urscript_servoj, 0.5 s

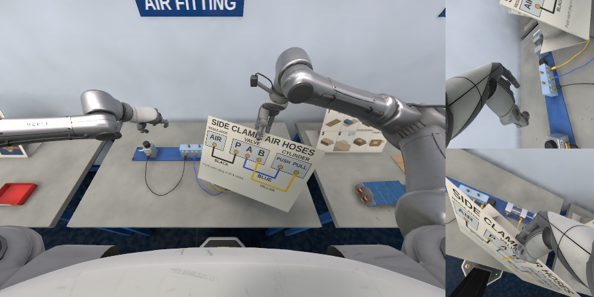R joints 60 55 -48 131 85 -100 97, 487 -129 371, -55 21 -81, 80 -13 -58, 0, tips 17 41 133, 24 55 134, 8 54 134, -11 51 131. L joints 59 84 -79 126 54 -30 4, 594 297 296, 31 15 -94, -44 90 0, 42, tips 12 -11 131, 16 -91 132, 7 -47 80, -11 -44 71. Torso joints 906. Base. Head 0 53. Camera 130 1 776, 60 0 -80, 0 -100 0
servoj([1.0512, 0.9520, -0.8402, 2.2835, 1.4920, -1.7370, 1.6940]) # right
rq_move(255) # right
set_thumb([0.017, 0.041, 0.133]) # right
set_index([0.024, 0.055, 0.134]) # right
set_middle([0.008, 0.054, 0.134]) # right
set_ring([-0.011, 0.051, 0.131]) # right
servoj([1.0240, 1.4599, -1.3795, 2.2018, 0.9490, -0.5270, 0.0694]) # left
rq_move(152) # left
set_thumb([0.012, -0.011, 0.131]) # left
set_index([0.016, -0.091, 0.132]) # left
set_middle([0.007, -0.047, 0.080]) # left
set_ring([-0.011, -0.044, 0.071]) # left
set_torso([0.906])
set_base([0.000, 0.000, 0.0000])
set_head([-0.0004, 0.9292])

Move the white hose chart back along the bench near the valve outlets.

servoj([1.1755, 0.8132, -0.9562, 2.2076, 1.4957, -1.7075, 1.6397]) # right
set_thumb([0.017, 0.079, 0.112]) # right
set_index([0.020, 0.032, 0.121]) # right
set_middle([0.005, 0.042, 0.128]) # right
set_ring([-0.012, 0.047, 0.129]) # right
servoj([1.0245, 1.4602, -1.3798, 2.2015, 0.9500, -0.5268, 0.0687]) # left
set_index([0.017, -0.091, 0.131]) # left
set_middle([0.006, -0.047, 0.079]) # left
set_ring([-0.011, -0.043, 0.070]) # left
